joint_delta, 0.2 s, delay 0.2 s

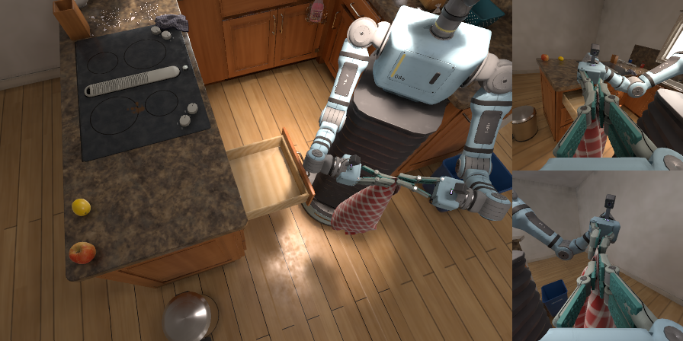R joints 36 -4 76 87 -100 115, 421 42 1172, -19 98 -5, 98 19 -5, 4. L joints 30 19 98 100 -92 142, 416 81 1199, 3 -99 -17, -97 -7 24, 3. Torso joints 472. Camera 923 -159 1970, -39 -20 -90, -45 89 0

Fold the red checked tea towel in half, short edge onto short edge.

R500500500501500500502 L500500501499500500497
